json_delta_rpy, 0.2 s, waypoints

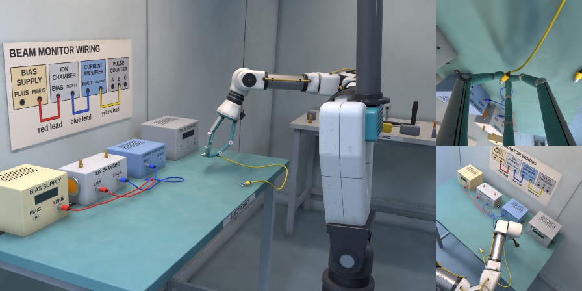R 564 -401 69, 28 28 -92, -72 70 -1, 6, tips 0 -20 198, 1 2 198, -6 1 200. Base. Camera -110 1046 525, 39 -88 -26, -91 -42 4

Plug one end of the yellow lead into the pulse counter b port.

{"arm": {"position": {"x": 52.3, "y": -103.0, "z": -5.4}, "rotation": {"roll": 1.5, "pitch": -1.4, "yaw": -29.0}, "grip": 0.13, "thumb": {"thumb_x": 0.0, "thumb_y": 18.4, "thumb_z": -5.5}, "index": {"index_x": -22.3, "index_y": -14.1, "index_z": -12.2}, "middle": {"middle_x": 28.1, "middle_y": -14.2, "middle_z": -14.2}}, "base": {"forward": -0.2, "left": 0.2, "turn_left": 0.0}}
